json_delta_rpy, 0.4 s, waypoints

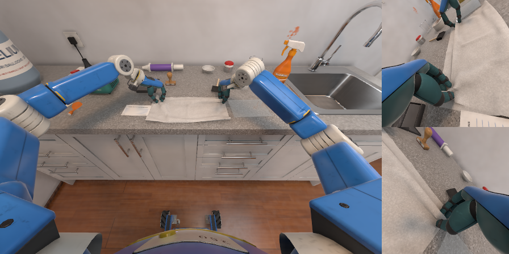R 668 -162 925, 2 0 -100, 97 25 2, 14, tips 15 32 124, 21 60 126, 4 62 125. L 666 164 925, 1 -1 -100, -58 82 -1, 12, tips 15 -35 124, 22 -60 125, 4 -62 125. Base. Head 0 49. Camera 132 0 1325, 66 0 -75, 0 -100 0

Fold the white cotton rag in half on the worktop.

{"right": {"position": {"x": 5.8, "y": 1.1, "z": -0.5}, "grip": 0.45, "thumb": {"thumb_x": 0.1, "thumb_y": -17.6, "thumb_z": 0.1}, "index": {"index_x": 0.7, "index_y": 12.6, "index_z": -0.4}, "middle": {"middle_x": -0.1, "middle_y": 10.2, "middle_z": -0.4}}, "left": {"position": {"x": 4.1, "y": 3.8, "z": -0.1}, "grip": 0.37, "thumb": {"thumb_x": 0.3, "thumb_y": 14.9, "thumb_z": 0.6}, "index": {"index_x": -1.0, "index_y": -10.0, "index_z": 0.0}, "middle": {"middle_x": -0.1, "middle_y": -7.4, "middle_z": 0.3}}}
